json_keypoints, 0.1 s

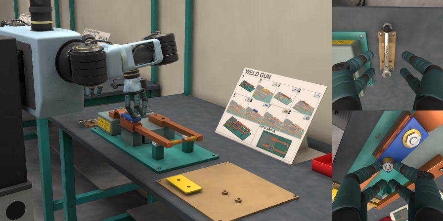R 439 65 129, 9 -14 -99, 84 54 0, 16, tips 19 -15 131, 19 17 131, -19 9 129, -19 -9 129. L 448 425 130, 3 3 -100, 11 99 3, 49, tips 19 33 131, 19 -32 131, -19 -32 131, -19 33 131. Base. Camera -524 -1290 611, 60 75 -27, 78 -63 1
{"right": {"points": [428.2, 82.8, 247.4, 424.1, 55.7, 129.3, 454.2, 75.1, 129.2], "thumb": [18.5, -15.4, 130.9], "index": [18.6, 16.5, 131.1], "middle": [-18.6, 8.9, 128.9], "ring": [-18.6, -9.3, 128.8]}, "left": {"points": [444.4, 422.1, 249.8, 452.0, 459.5, 130.9, 444.7, 391.1, 128.8], "thumb": [18.6, 32.6, 130.7], "index": [18.6, -32.4, 130.7], "middle": [-18.6, -32.4, 130.9], "ring": [-18.6, 32.6, 131.1]}, "base": [0.0, 0.0, 0.000]}

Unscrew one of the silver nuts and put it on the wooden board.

{"right": {"points": [430.7, 83.1, 247.8, 408.2, 64.4, 129.7, 448.7, 60.6, 129.5], "thumb": [18.5, -18.0, 130.9], "index": [18.6, 19.4, 130.7], "middle": [-18.6, 11.7, 128.8], "ring": [-18.6, -11.9, 128.8]}, "left": {"points": [444.6, 422.2, 249.6, 452.2, 459.8, 130.8, 444.9, 390.9, 128.7], "thumb": [18.6, 32.8, 130.7], "index": [18.6, -32.8, 130.8], "middle": [-18.6, -32.8, 131.0], "ring": [-18.6, 33.0, 131.2]}}
